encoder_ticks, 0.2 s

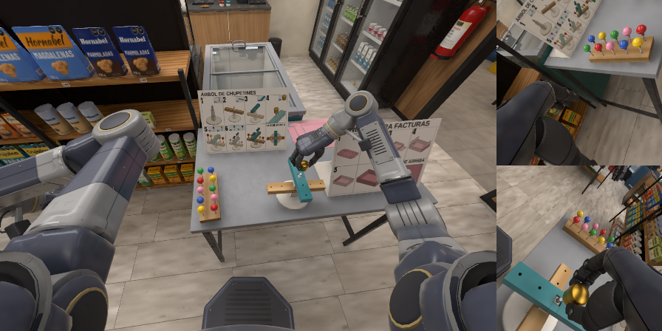R joints 39 58 -51 74 83 -105 -73, 491 -191 1031, -1 0 -100, -17 99 0, 20, tips 15 28 124, 24 62 126, 6 63 124, -10 43 56, -22 42 51. L joints 10 85 98 101 -62 -114 -142, 335 438 1022, -1 0 -100, -84 55 1, 96, tips 15 12 123, 21 -106 124, 4 -106 125, -13 -107 122, -28 -104 102. Torso joints 667. Base. Head 0 52. Camera 109 0 1521, 61 0 -79, 0 -100 0
2497,2705,1468,2891,2995,855,1216,20,15,28,124,24,62,126,6,63,124,-10,43,56,-22,42,51,2166,3012,3160,3200,1346,755,429,96,15,12,123,21,-106,124,4,-106,125,-13,-107,122,-28,-104,102,667,0,0,2048,2048,2640

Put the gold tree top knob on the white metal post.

2504,2685,1460,2897,2980,867,1203,5,18,49,118,22,49,121,6,56,121,-10,43,55,-22,42,51,2166,3012,3160,3200,1346,755,429,96,15,12,123,21,-106,124,4,-106,125,-13,-107,122,-28,-104,102,667,0,0,2048,2048,2640
